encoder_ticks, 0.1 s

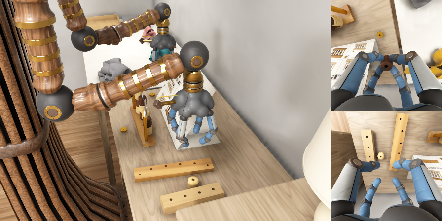R joints 4 -8 6 120 1 -112 -54, 458 -309 213, 0 0 -100, 71 70 0, 58, tips 0 -39 178, 39 0 179, 0 39 178, -40 0 178. L joints -25 7 46 96 3 -106 -81, 545 344 139, -4 -16 -99, -50 86 -12, 31, tips 0 25 178, 25 1 178, -1 -26 178, -26 -1 178. Torso joints 627. Base. Camera 176 -1028 836, 22 80 -56, 96 -27 -2
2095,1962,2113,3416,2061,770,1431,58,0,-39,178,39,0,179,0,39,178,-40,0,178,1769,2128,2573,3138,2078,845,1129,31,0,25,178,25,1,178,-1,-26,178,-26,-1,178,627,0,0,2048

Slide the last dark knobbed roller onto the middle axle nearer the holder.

2095,1962,2113,3416,2060,770,1431,59,0,-39,178,39,0,179,0,39,178,-40,0,179,1728,2058,2559,3235,2145,799,1230,16,0,13,173,9,0,170,1,-9,170,-8,1,169,627,0,0,2048
